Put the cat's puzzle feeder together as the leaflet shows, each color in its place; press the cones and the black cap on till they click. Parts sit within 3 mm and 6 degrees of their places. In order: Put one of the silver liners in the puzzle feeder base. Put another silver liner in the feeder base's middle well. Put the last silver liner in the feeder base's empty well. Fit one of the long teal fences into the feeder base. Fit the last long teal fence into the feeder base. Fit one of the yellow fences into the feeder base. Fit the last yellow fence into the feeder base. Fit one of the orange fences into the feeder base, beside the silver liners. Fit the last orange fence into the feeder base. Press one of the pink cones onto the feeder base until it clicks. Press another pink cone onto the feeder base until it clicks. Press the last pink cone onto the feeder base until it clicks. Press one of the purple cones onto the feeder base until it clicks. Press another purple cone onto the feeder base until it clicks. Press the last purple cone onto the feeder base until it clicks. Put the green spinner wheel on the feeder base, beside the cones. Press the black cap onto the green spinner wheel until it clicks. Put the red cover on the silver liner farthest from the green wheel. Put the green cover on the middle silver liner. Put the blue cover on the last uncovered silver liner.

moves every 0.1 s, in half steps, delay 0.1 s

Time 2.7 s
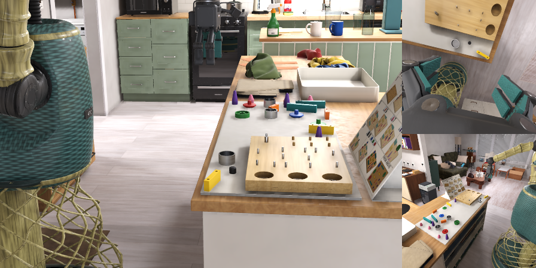C517 R503557601500600500481500402112e393452584

hold
B500500502
B500500508
B500500517
B500500525
R502500504 B500500532
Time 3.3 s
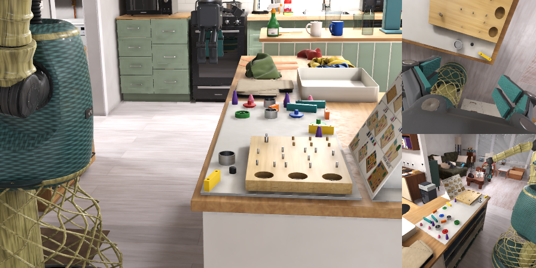C517 R505557608500600500486500401112e397452586

B500500540
B500500547
R500500502 B499500554
B499500560
B500500565
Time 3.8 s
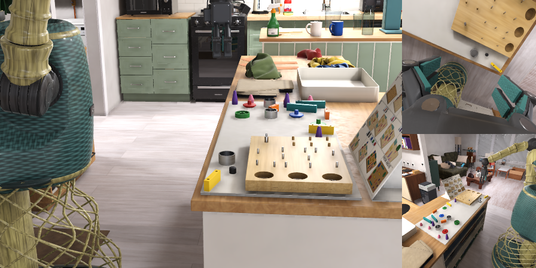C517 R513557633500600500502500400112e408452593

R500500502 B500500570
B500500574
R500500502 B499500579
B498500582
B499500582
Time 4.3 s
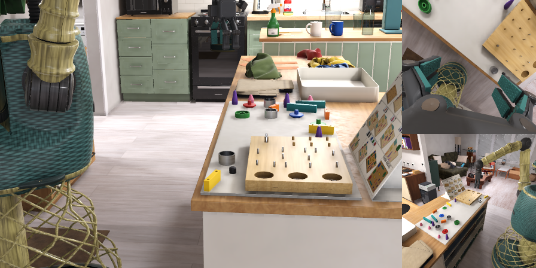C517 R516557677500600500530500405112e425452609

B500500581
R500500500 B500500582
B500500581
B500500578
B500500576
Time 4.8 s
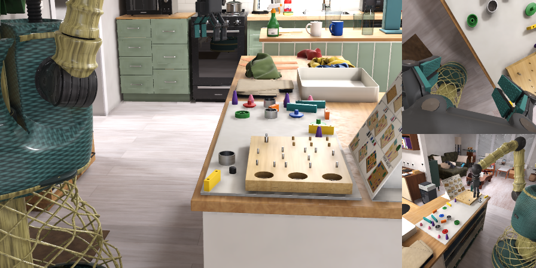C517 R502557729500600500560500420112e441452637

B500500573
B500500569
B500500563
B500500557
B500500552
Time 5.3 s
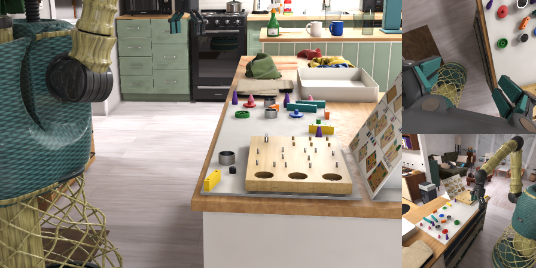C517 R481557763500600500578500438112e445452659

R500500500 B500500545
R500500498 B500500538
B500500530
B499500523
B499500514
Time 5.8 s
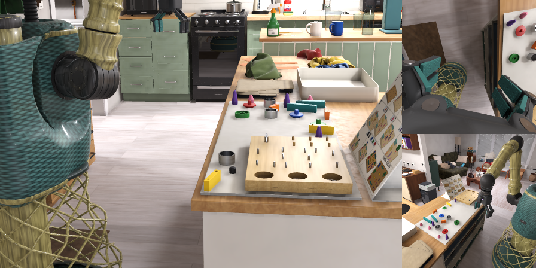C517 R467557779500600500586500449112e445452670

R502498498 B500500506
B505500501
B514500500
B523500499
B532500498
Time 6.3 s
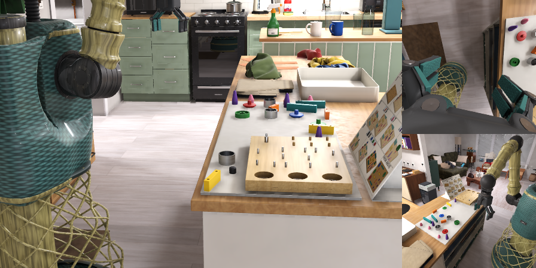C517 R468557785500600500587500450112e448452676

B542500498
B550500498
B557500497
B562500499
B566500499
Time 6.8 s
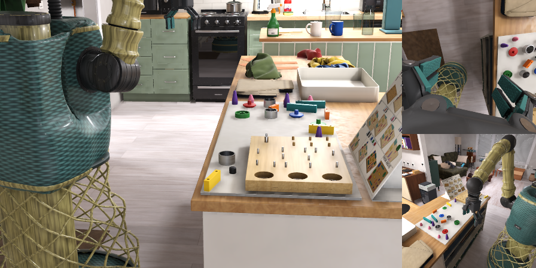C517 R481557806500600500586500450112e459452694

B567500499
B567500499
B566500499
B563500499
B557500500
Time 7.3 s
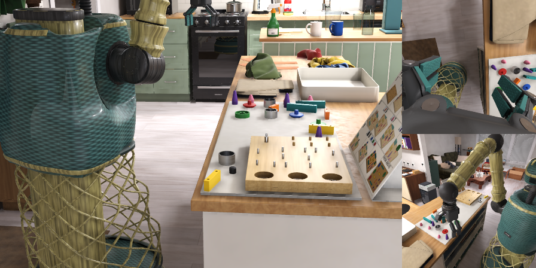C517 R502557840500600500586500449112e480452731

B551500500
B543500499
B535500499
B526500500
B515500500
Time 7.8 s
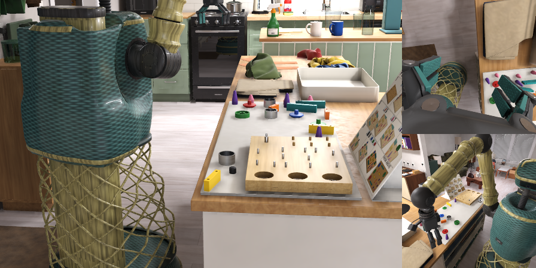C517 R513557858500600500586500449112e492452749

B505500499
B500500495
B499500487
B499500478
R502500498 B499500470
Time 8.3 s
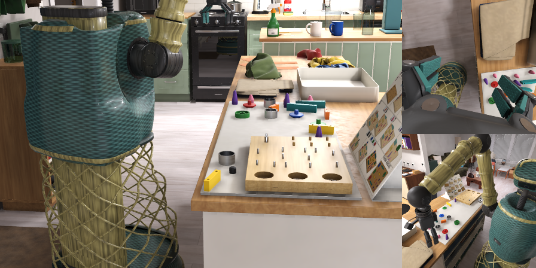C517 R517557856500600500585500447112e492452749

B498500461
B498500453
R500500498 B499501445
B499501440
B499501434
